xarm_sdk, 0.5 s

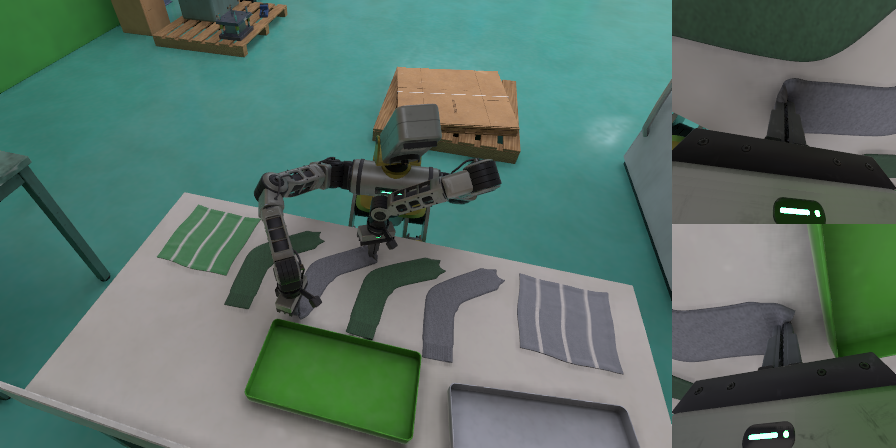R 542 -233 814, -4 1 -100, 99 -16 -4, 3. L 283 -37 814, 2 -5 -100, 42 -91 5, 2. Base. Camera 1084 1 1822, -66 -13 -74, -19 98 0
right.set_servo_cartesian([541.5, -232.7, 813.9, -177.6, -0.1, 80.7])
right.set_gripper_position(20)
left.set_servo_cartesian([283.4, -37.0, 813.9, 176.9, 0.1, 24.8])
left.set_gripper_position(19)
base.move(0.0, 0.0, 0.0)

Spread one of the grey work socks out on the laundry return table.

right.set_servo_cartesian([540.6, -234.0, 838.0, -177.2, 0.0, 80.7])
right.set_gripper_position(16)
left.set_servo_cartesian([284.2, -37.7, 838.0, 177.1, 0.2, 24.7])
left.set_gripper_position(5)
base.move(0.1, 0.0, 0.0)
